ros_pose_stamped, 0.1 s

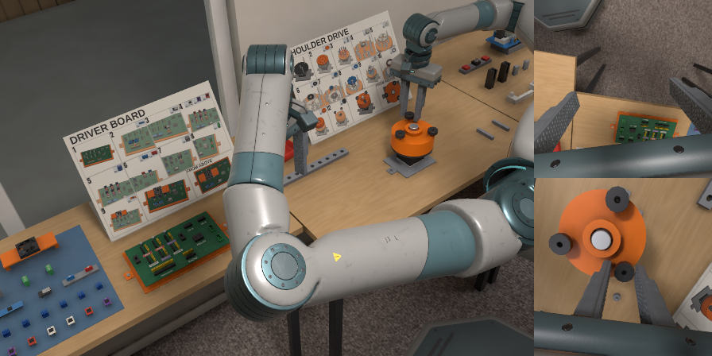R 487 -272 136, 1 -1 -100, 100 -2 1, 33. L 446 364 358, 0 0 -100, 0 100 0, 128. Base. Camera -49 922 1046, 51 -55 -66, -77 -63 -8
right_pose: {position: {x: 0.4872, y: -0.2723, z: 0.1364}, orientation: {x: 0.716, y: 0.699, z: 0.000, w: 0.005}}
right_gripper: {position: 0.0334}
left_pose: {position: {x: 0.4463, y: 0.3643, z: 0.3581}, orientation: {x: 0.001, y: -1.000, z: 0.000, w: 0.001}}
left_gripper: {position: 0.1280}
base: {forward: 0.0000, left: 0.0000, turn_left: 0.000}

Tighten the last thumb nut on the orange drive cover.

right_pose: {position: {x: 0.4874, y: -0.2725, z: 0.1358}, orientation: {x: 0.645, y: 0.764, z: 0.000, w: 0.004}}
right_gripper: {position: 0.0414}
left_pose: {position: {x: 0.4468, y: 0.3645, z: 0.3578}, orientation: {x: 0.001, y: -1.000, z: 0.000, w: 0.001}}
base: {forward: 0.0000, left: 0.0002, turn_left: 0.000}
